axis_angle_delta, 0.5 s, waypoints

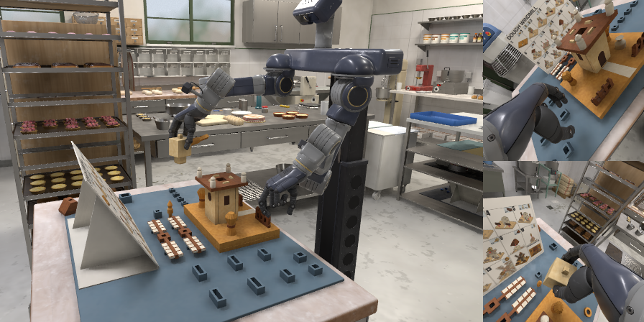R 580 -7 1166, 25 8 -97, 34 -94 1, 43, tips 14 18 124, 24 76 125, 7 76 125, -10 43 56, -22 41 51. L 401 300 1021, 0 0 -100, -94 34 0, 48, tips 15 -15 124, 24 -78 125, 6 -78 125, -10 -40 66, -21 -39 60. Base. Camera 940 1093 1448, -45 -85 -28, -89 46 1

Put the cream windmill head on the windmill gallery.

right position: -6.9 9.1 1.2; rotation: -0.01 0.02 -1.00 14.4; gripper: 2.8; thumb: 0.2 2.1 -0.5; index: -0.1 -1.2 -0.2; middle: -0.1 -1.0 -0.2; ring: 0.0 0.0 0.0; little: 0.0 0.0 0.0
left position: 0.0 0.0 0.0; rotation: -0.80 -0.48 -0.37 0.1; gripper: 4.7; thumb: 0.0 0.0 0.0; index: 0.0 0.0 0.0; ring: 0.0 0.0 0.0; little: 0.0 0.0 0.0
base: 0.0 0.0 0.0
